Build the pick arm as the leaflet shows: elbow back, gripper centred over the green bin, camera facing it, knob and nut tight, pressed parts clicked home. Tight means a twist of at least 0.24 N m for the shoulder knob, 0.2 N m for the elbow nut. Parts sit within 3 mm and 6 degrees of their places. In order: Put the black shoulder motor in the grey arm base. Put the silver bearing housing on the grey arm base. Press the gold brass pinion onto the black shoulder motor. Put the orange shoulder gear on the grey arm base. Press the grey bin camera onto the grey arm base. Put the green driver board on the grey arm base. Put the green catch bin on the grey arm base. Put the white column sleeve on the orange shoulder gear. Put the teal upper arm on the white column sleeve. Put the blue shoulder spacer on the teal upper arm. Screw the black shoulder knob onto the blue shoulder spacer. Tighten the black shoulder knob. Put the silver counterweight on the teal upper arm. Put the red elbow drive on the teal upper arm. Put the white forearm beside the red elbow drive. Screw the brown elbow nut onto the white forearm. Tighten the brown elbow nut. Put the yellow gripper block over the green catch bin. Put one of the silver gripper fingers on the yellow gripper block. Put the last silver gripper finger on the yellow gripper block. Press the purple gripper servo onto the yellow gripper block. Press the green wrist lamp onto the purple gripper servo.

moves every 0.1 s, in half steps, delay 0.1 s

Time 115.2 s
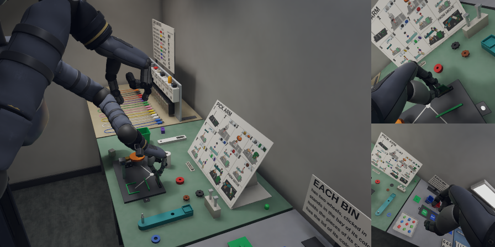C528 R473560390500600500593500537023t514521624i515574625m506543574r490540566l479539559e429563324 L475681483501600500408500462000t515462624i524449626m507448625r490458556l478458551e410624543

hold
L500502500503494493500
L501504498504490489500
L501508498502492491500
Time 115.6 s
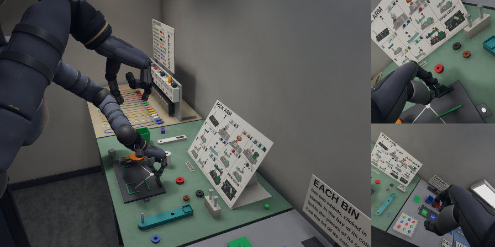C528 R473560390500600500593500537023t514521624i515574625m506543574r490540566l479539559e429563324 L475682483505600501409505458000t515462624i524449626m507447625r490458556l478458551e409625542

L500510500501496496500
L500512500
L500510498
L500510498t503485494r500499499
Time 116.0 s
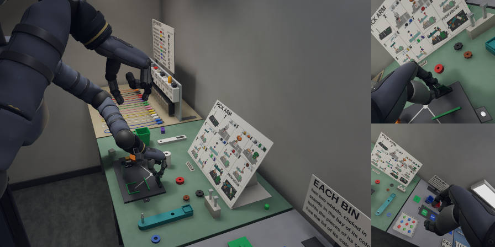C528 R473560390500600500593500537023t514521624i515574625m506543574r490540566l479539559e429563324 L475684483507600502410507456000t515462624i524449626m507448625r490458556l478458551e409627541

L500510498
L500510498
L500508498
L500498500
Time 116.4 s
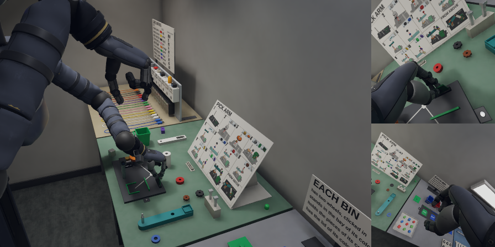C528 R473559390500600500593500537023t514521624i515574625m506543574r490540566l479539559e429563324 L475685483507600502410507456000t515461624i524449626m507447625r490457556l478458551e408627540

L500498500
hold
hold
hold
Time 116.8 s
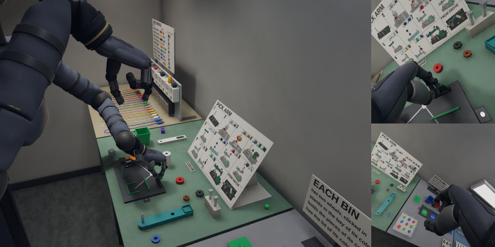C528 R473560390500600500593500537023t514521624i515574625m506543574r490540566l479539559e429563324 L475685483507600502410507457000t516461624i524449626m507447625r490457556l478458551e408627540

hold
L500500498t502491497i499505498m499503499
Lt500499500i500501500m500501500
Lt500501500i500499500m500499500
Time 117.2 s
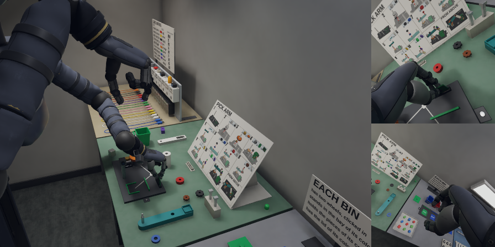C528 R473560390500600500593500537023t514521624i515574625m506543574r490540566l479539559e429563324 L475685483507600502410507457000t515462624i525448626m506447625r490457556l478458551e408627540

Lt500502500i500497500m500497500
Lt500503500i500495500m500496500
Lt500505500i501490501m500494500r500501501l500501501
Lt500504500i499493500m500495500r500501502
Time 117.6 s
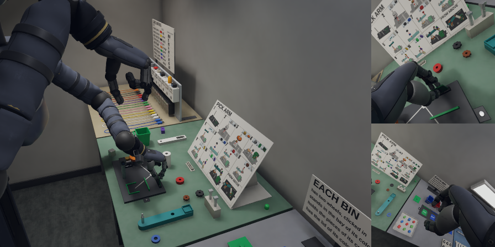C528 R473560390500600500593500537023t514521624i515574625m506543574r490540566l479539559e429563324 L475685482507600502410507457007t515466624i525443626m507443625r490457556l478459551e408627540

Lt500501500r500502506l501502505
Lr500501505l501501504
Lr500501503
L500490500r500502503l501501503
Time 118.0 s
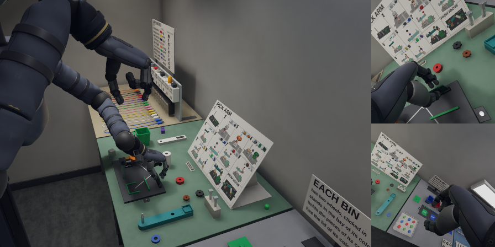C528 R473560390500600500593500537023t514521624i515574625m506543574r490540566l479539559e429563324 L475685482507600502410507457012t515467624i524439626m507440625r490459561l479460555e408627540

L500464502r500502503
L498442511500496500500t500501500r500501503l500501503
L489436533500482500500
L482444554500470500500r500499501e492486529
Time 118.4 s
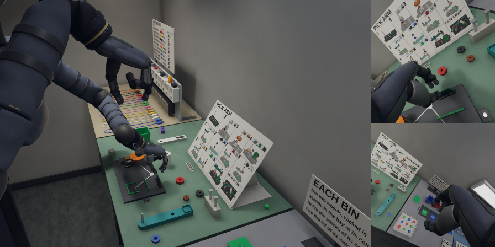C528 R473560390500600500593500537023t514521624i515574625m506543574r490540566l479539559e429563324 L474675486507600502413507451013t515467624i524439626m507440625r490461564l479462558e408625543

L478464565499466502500r500499501l500499501e487490530
L476482572499462502500r500499501e478496528
L472494574499460502500e472500527
L472496574499462502500r500500501e471498525
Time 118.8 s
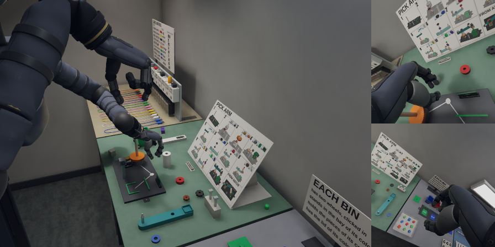C528 R473560390500600500593500537023t514521624i515574625m506543574r490540566l479539559e429563324 L469669501505600502430505429013t515468624i524439626m507440625r490460566l479461559e404624549

L474494572500462502500e473498525
L476492572500462500500e475496522
L476492572498462500500e475496522
L476492572499462502500e475494522
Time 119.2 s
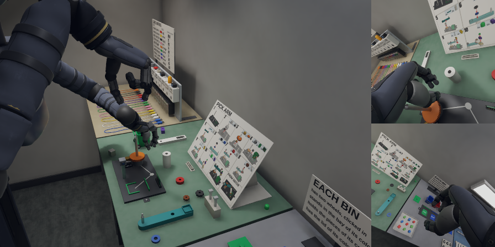C528 R473560390500600500593500537023t514521624i515574625m506543574r490540566l479539559e429563324 L464668517504600502453504412013t515468624i524439626m507440625r490460566l479461559e398623555

L476490573499462502500e475492522
L477490575499462502500e475490522
L477492575500462502500e475490522
L475494576500462502500e477486524
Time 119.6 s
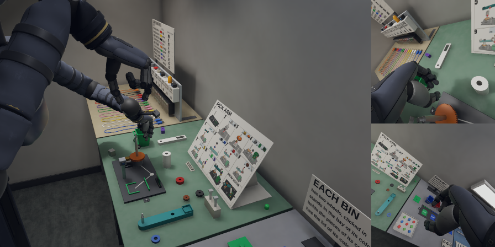C528 R473560390500600500593500537023t514521624i515574625m506543574r490540566l479539559e429563324 L458666533502600502480502402013t515468624i524439626m507440625r490460566l479461559e392621560

L474496574498462500500e481474533
L474496574498462500500e486464536
L477494575499462502500e487462534
L476496573499462502500e486468528
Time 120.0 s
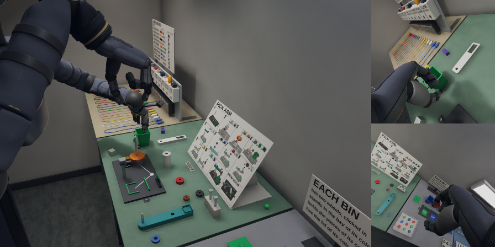C528 R473560390500600500593500537023t514521624i515574625m506543574r490540566l479539559e429563324 L452665552501600501513501401013t515468624i524439626m507440625r490460566l479461559e388614568

L476502572498462500500e480480519
L478514563500466500500e480492511
L482532545500476502500
L488536528500486502500
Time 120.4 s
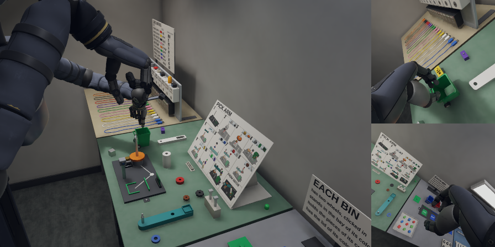C528 R473560390500600500593500537023t514521624i515574625m506543574r490540566l479539559e429563324 L448668563500600500534500406013t515468624i524439626m507440625r490460566l479461559e384612571

L496520511
hold
L500500500
hold
Li500499500
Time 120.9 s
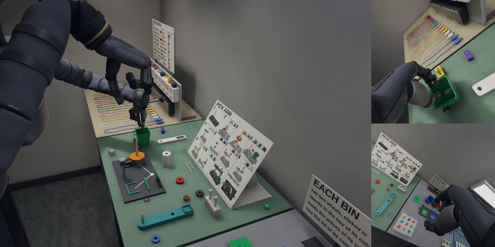C528 R473560390500600500593500537023t514521624i515574625m506543574r490540566l479539559e429563324 L448671565500600500536500407013t515468624i524439626m507440625r490460566l479461559e384612570

Lt500508502i500490502m499505496
Lt500523503i498474503m498516480
Lt500536500i494463499m499516463
Lt500536497i494467496m500510458
Lt500525496i495480495m501502471
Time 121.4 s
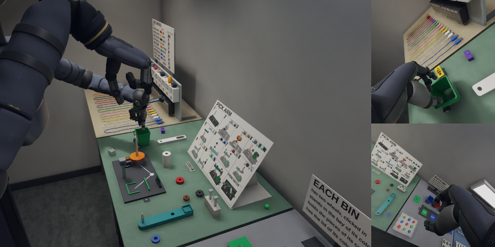C528 R473560390500600500593500537023t514521624i515574625m506543574r490540566l479539559e429563324 L448671565500600500536501407046t515494627i521408628m504457596r490460566l479461559e383612570

Li496491497m501501488
Lm500500495
hold
hold
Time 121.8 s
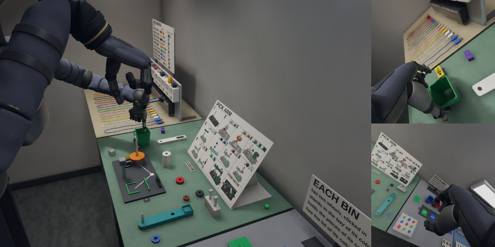C528 R473560390500600500593500537023t514521624i515574625m506543574r490540566l479539559e429563324 L448671565500600500536501407072t515512623i515394623m506457575r490460566l479461559e383612570

hold
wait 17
L502522500t500495501i500505501
L506542499t500492502i500510503
L504548501498500500500t500480504i500521504m501500498r500500498l500500498
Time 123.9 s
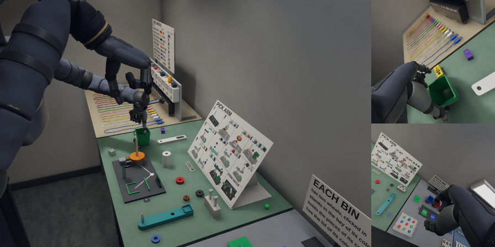C528 R473560390500600500593500537023t514521624i515574625m506543574r490540566l479539559e429563324 L448675565500600500536500407065t515508624i515399625m506457574r490460566l479461559e384614569

L503540503t500494501i500507501m501500500r499500500l501500500
L500522502t500485502i500514501m500500498r500499498l500500499
Lt501478500i501521499m500500497r500500497l500500497
L498500500t500503499i500497499m500500501r500500501l500500501
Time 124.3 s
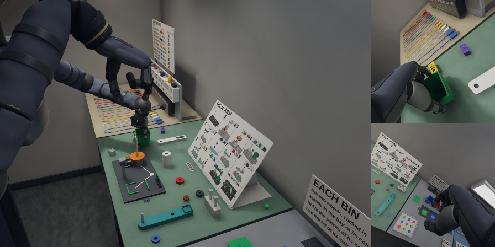C528 R473560390500600500593500537023t514521624i515574625m506543574r490540566l479539559e429563324 L449681565499600500536500407039t515491627i515417627m506457571r490460563l478461557e384616568

Lt500512498i500486498m500500502
L500500500t500515497i500483497r500500502l500500502
Lt500505498i500498499r500500501l500500501
Lt500498499
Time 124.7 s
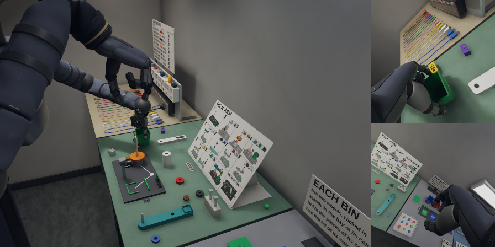C528 R473560390500600500593500537023t514521624i515574625m506543574r490540566l479539559e429563324 L449681565500600500536500407059t515504624i515403625m506457574r490460566l478461559e384616568

Lt500494500i500507500
Lt500493500i500506500
Lt500493500i500506500
Lt500494500i500507500
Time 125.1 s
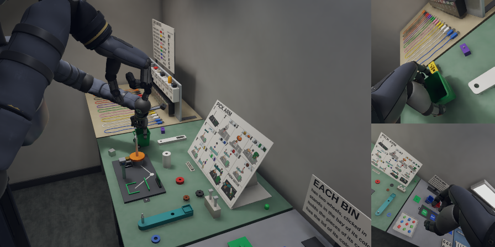C528 R473560390500600500593500537023t514521624i515574625m506543574r490540566l479539559e429563324 L449681565500600500536500407046t515496624i515412625m506457574r490460566l478461560e384616568

Lt500494500i500506500
Lt500494500i500506500
Lt500499500i500501500
Lt500494500i500507500m500500499r500500499l501500499
Lt501487500i501513499m500500497r500500497l501500497
Lt501481499i501519498
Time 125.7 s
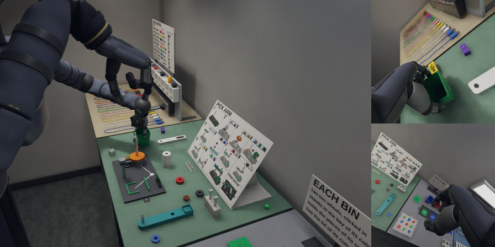C528 R473560390500600500593500537023t514521624i515574625m506543574r490540566l479539559e429563324 L449681565500600500536500407039t515492624i515418625m506457573r490460565l479461559e384616568

Li501517498m500500497r500500497
Lt501481498i501519498m500500497r500500497l501500497
Lm500500497
Lm500500497r500500497
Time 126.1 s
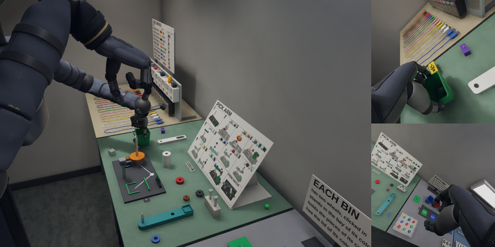C528 R473560390500600500593500537023t514521624i515574625m506543574r490540566l479539559e429563324 L449681565500600500536500407038t515490624i514418625m506456569r490460561l479461555e384616568

Li502519498m500500497r500500497l500500498
L500496500
L498472499m500500497r500499497l500500498
L499446496500502498500
L511432487500514498500e506474517
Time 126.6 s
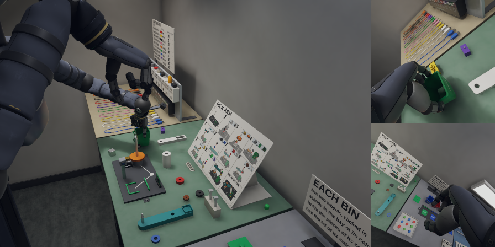C528 R473560390500600500593500537023t514521624i515574625m506543574r490540566l479539559e429563324 L449677565500600500536500407038t515490624i515418625m506456565r490460558l479461553e383614569

L524430478500524500500m500499498r499499499l500499499e515474513
L530446470500532502500e518480506
L529466468500536502500
L531482468500536500500t500482498r500498499l500499499
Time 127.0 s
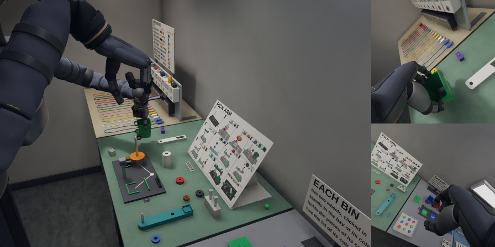C528 R473560390500600500593500537023t514521624i515574625m506543574r490540566l479539559e429563324 L453664560500600500517500401038t515490624i515418625m506455563r490459557l479460552e387610571

L531490468500536498500
L529494468500538500500
L530494470500538500500
L531496468500538500500
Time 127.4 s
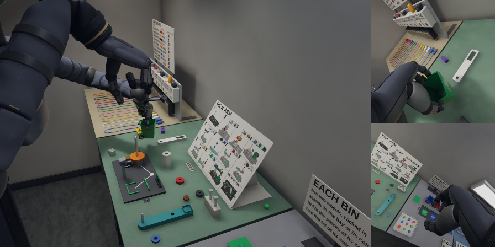C528 R473560390500600500593500537023t514521624i515574625m506543574r490540566l479539559e429563324 L460662553499600500488500401039t514490624i515418625m506455563r490457556l478459551e389609570

L531498466500538498500
L529496466500536498500
L527496467500536500500
L525496467500538500500
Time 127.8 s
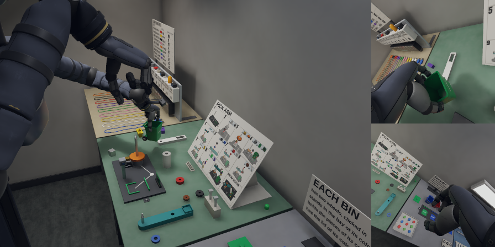C528 R473560390500600500593500537023t514521624i515574625m506543574r490540566l479539559e429563324 L467661545500600500461500408039t514490624i515418625m506455563r490457556l478459551e392609569

L525498467500538500500e507490504
L523496468498536499500e507488504
L519496467498536500500
L515498468500538500500
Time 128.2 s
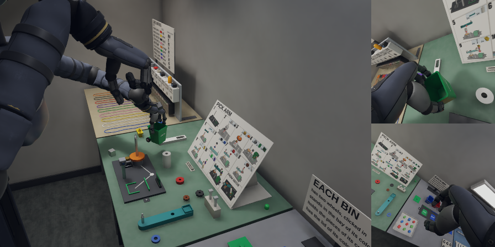C528 R473560390500600500593500537023t514521624i515574625m506543574r490540566l479539559e429563324 L472661538500600500437500423039t514490624i515418625m506455563r490457556l478459551e393607570

L515500468500538498500
L513500468500536498500
L509498467500536500500
L506496466500538500500
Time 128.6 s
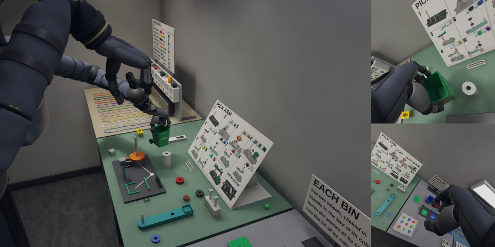C528 R473560390500600500593500537023t514521624i515574625m506543574r490540566l479539559e429563324 L475661531500600500417500444039t514490624i515418625m506455563r490457556l478459551e394606570

L506496466498538500500
L504496464498536500500
L502496465500536500500e503488505
L499498463500538498500
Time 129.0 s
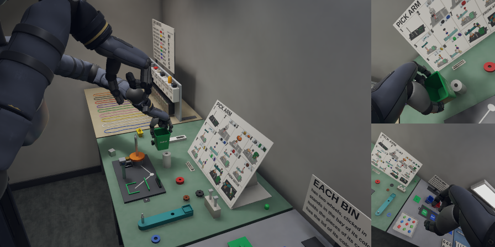C528 R473560390500600500593500537023t514521624i515574625m506543574r490540566l479539559e429563324 L476660523499600500405499469039t514490624i515418625m506455563r490457556l478459551e394605571

L495498460500538498500
L489496462500536500500
L487496462498536500500
L485496462498538500500
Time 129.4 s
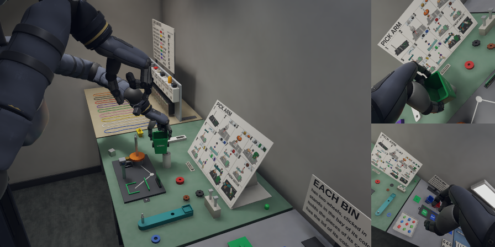C528 R473560390500600500593500537023t514521624i515574625m506543574r490540566l479539559e429563324 L474659513500600500400500501039t514490624i515418625m506455563r490457556l478459551e394603572

L483496461500538500500
L484498459500536500500
L483498455500536500500
L477498454498538500500
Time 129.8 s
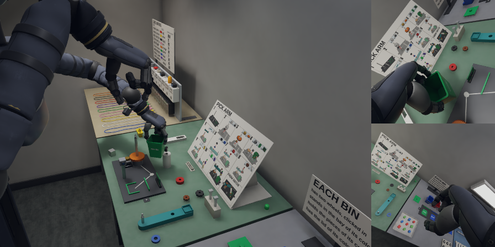C528 R473560390500600500593500537023t514521624i515574625m506543574r490540566l479539559e429563324 L471659505500600501403500526039t514490624i515418625m506455563r490457556l478459551e395602572

L471498456498538500500
L469496458500536500500e509488502
L469496458500536500500
L471496457500538500500
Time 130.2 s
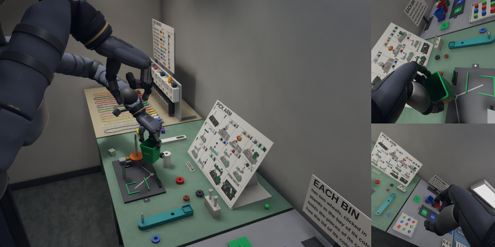C528 R473560390500600500593500537023t514521624i515574625m506543574r490540566l479539559e429563324 L465658496500600501415500552039t514490624i515418625m506455563r490457556l478459551e396600572

L473496457500538500500
L475500455498536500500
L475502455498536500500
L475510455500538502500
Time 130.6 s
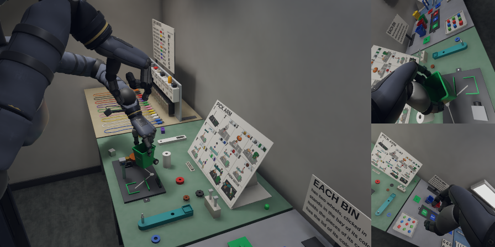C528 R473560390500600500593500537023t514521624i515574625m506543574r490540566l479539559e429563324 L459658486500600500433500574039t514490624i515418625m506455563r490457556l478459551e400600570

L475520457500538502500
L474538459500534500500
L475554463500530500500
L482558477498520500500
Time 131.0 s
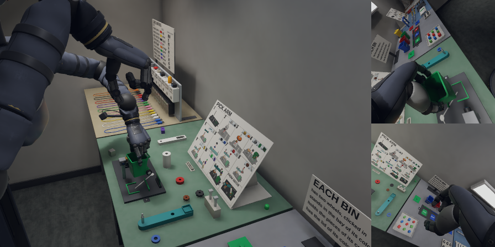C528 R473560390500600500593500537023t514521624i515574625m506543574r490540566l479539559e429563324 L454665477500600501455499589039t514490624i515418625m506455563r490457556l478459551e405603566

L492550492498510500500
L498528499t502482499l500499500
L500510500
L500500500
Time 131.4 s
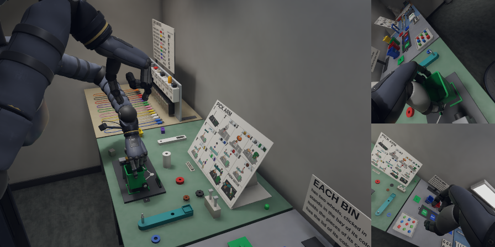C528 R473560390500600500593500537023t514521624i515574625m506543574r490540566l479539559e429563324 L452673474500600500462500592039t515491624i515418625m506455563r490457556l478458551e405606564

hold
hold
hold
L499502502501500498500
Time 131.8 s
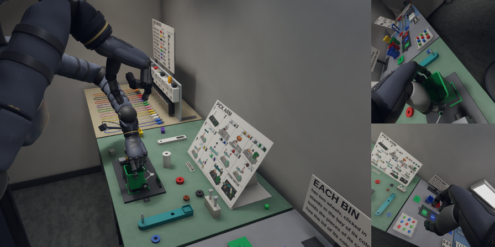C528 R473560390500600500593500537023t514521624i515574625m506543574r490540566l479539559e429563324 L452673474500600500462500592039t515491625i515418625m506455563r490457556l478458551e405606564

L497506503
L495508503501500498500
L497510503501500498500e500498500
L498510500501500498500
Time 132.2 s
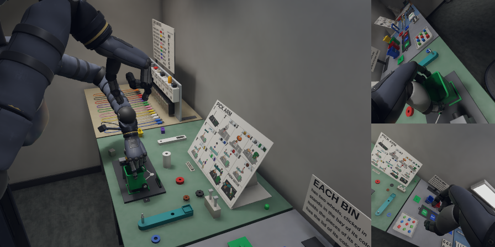C528 R473560390500600500593500537023t514521624i515574625m506543574r490540566l479539559e429563324 L451675475501600501462500592039t515491625i515418625m506455563r490457556l478458551e404607564

L498508500
L498510500
L500510502
L500508500
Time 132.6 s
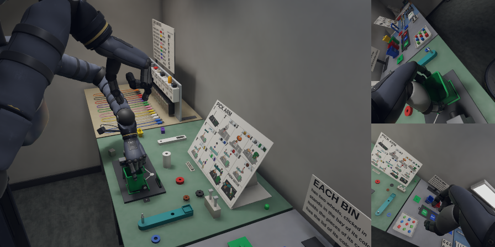C528 R473560390500600500593500537023t514521624i515574625m506543574r490540566l479539559e429563324 L451677475502600502462499592039t515491625i515418625m506455563r490457556l478458551e404607564

L500508500
L500510500
L500510500t500481498
L500500500
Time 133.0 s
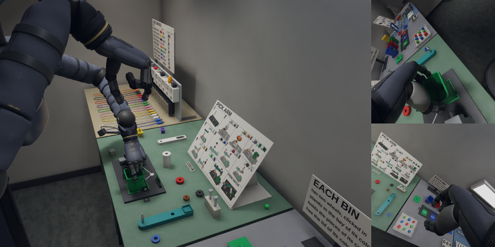C528 R473560390500600500593500537023t514521624i515574625m506543574r490540566l479539559e429563324 L451679475502600502462500592039t515491625i515419625m506455563r490457556l478458551e404608563

hold
hold
L500500500
hold
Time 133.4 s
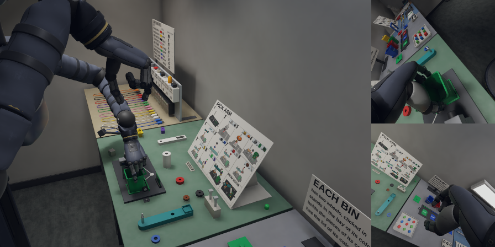C528 R473560390500600500593500537023t514521624i515574625m506543574r490540566l479539559e429563324 L451678475502600502462499592039t514491625i515418625m506455563r490457556l478458551e404608563

hold
Lt501483498i502516498
Lt501492500i501507500
Lt500501500i500499500
Lt500502500i500498500
Lt500503500i500497500
Lt500504500i500497500
Lt500509500i499490500m500501504r500502502l500501501
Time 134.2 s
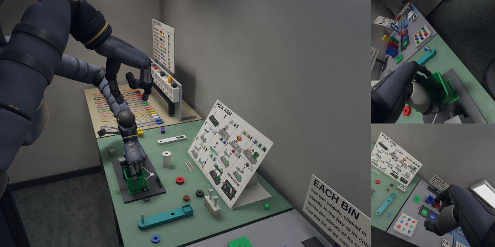C528 R473560390500600500593500537023t514521624i515574625m506543574r490540566l479539559e429563324 L451679475502600502462499592043t514494625i515415626m506455563r490457556l478458551e404608563

Lt501516499i500484499m500500506r500502506l501502505
Lt500513499i500485499m500500506r500500505l500502503
Lm500500506r500501503l501502506
Lt500502500m500500505r500500502
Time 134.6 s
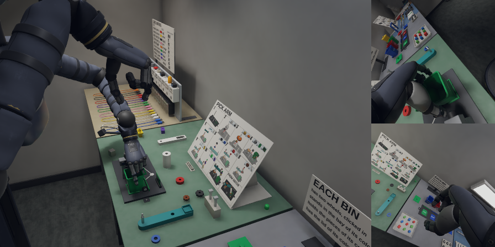C528 R473560390500600500593500537023t514521624i515574625m506543574r490540566l479539559e429563324 L451679475502600502462499592067t515509624i515398625m506456569r490459561l478460554e404608563

Lm500501504r500500503l501501504
Lr500499503
Lm500500501r500500502
Lm500500501r500500502l500500501
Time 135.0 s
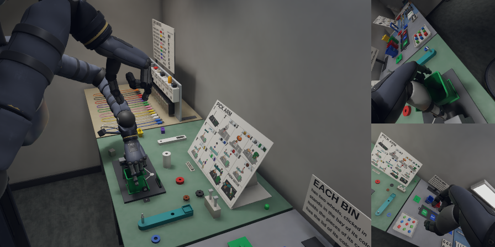C528 R473560390500600500593500537023t514521624i515574625m506543574r490540566l479539559e429563324 L451679475502600502462499592068t515510624i515397625m506457574r490459564l479461559e404608563

L499482502r500501501
L499456504r500501501
L504434509498498500500r500501501
L512422516497492503500
